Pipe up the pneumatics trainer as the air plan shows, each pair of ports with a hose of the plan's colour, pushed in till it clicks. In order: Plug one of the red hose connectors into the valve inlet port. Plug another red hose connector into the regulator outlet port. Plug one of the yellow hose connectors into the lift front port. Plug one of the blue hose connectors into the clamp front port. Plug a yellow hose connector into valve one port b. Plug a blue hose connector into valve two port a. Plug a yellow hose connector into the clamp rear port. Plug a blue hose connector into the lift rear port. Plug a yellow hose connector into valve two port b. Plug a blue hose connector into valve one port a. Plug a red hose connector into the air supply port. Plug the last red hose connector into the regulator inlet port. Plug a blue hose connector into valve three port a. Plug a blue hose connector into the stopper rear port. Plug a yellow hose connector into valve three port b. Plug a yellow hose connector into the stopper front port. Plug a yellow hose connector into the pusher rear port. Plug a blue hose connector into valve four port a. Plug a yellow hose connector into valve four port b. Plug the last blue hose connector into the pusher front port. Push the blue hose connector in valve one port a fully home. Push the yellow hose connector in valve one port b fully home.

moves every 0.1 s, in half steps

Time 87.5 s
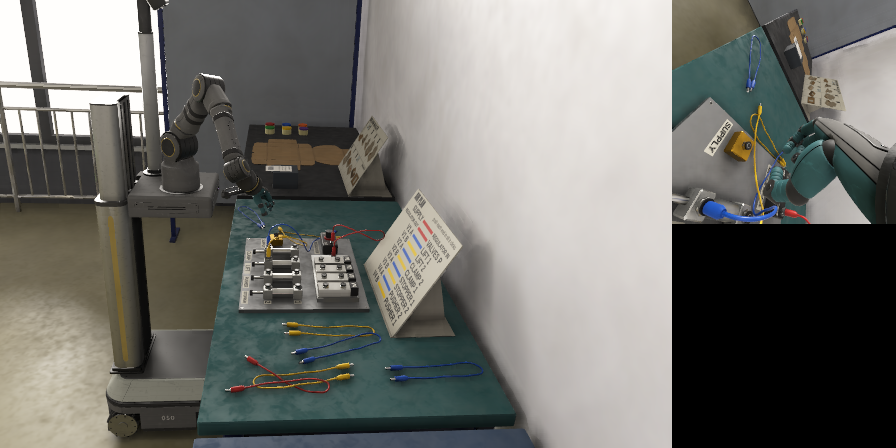C523 R457674678539592494524496597013t514521591i514557592m505536562e404581707

R522516556511534541500
R522518556513534540500
R522522556515534539500
R522524556516534539500
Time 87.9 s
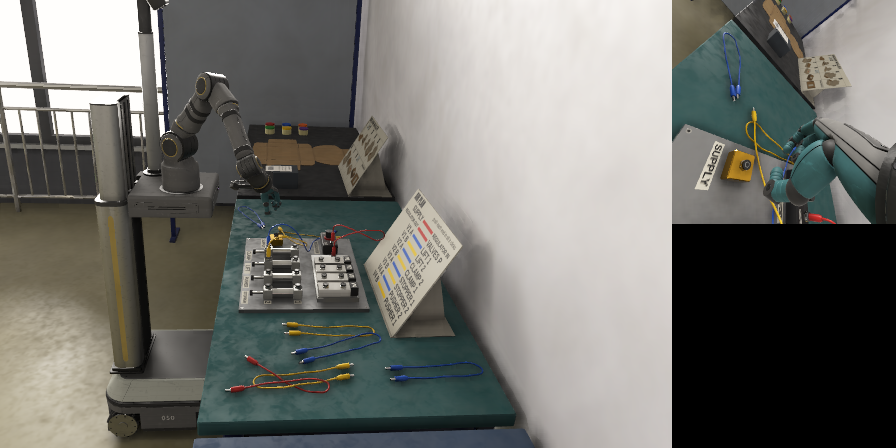C523 R459677687517598495542497591013t514521591i514557592m505536562e406581712

R524526555518534538500e523512512
R523528553520534537500
R522530552521534534500
R520532548523534534500
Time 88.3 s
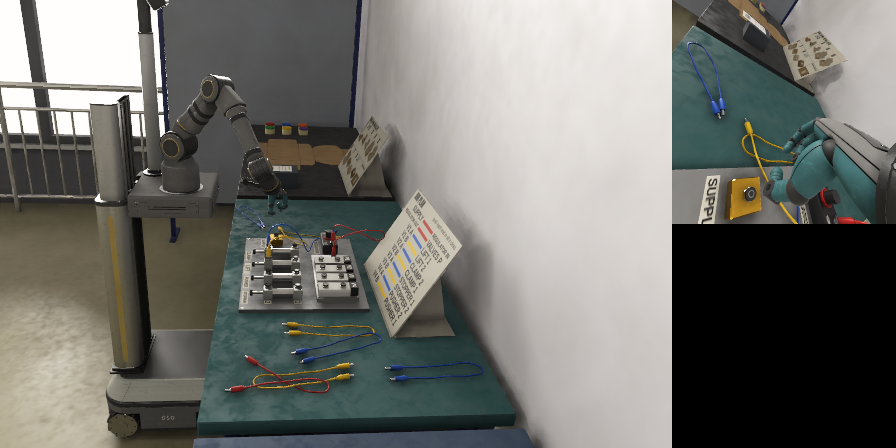C523 R462681696497600504558499582013t514521591i514557592m505536562e410584713

R518534547525534533500
R516536543527534532500
R515536541528534529500
R516538537530534529500
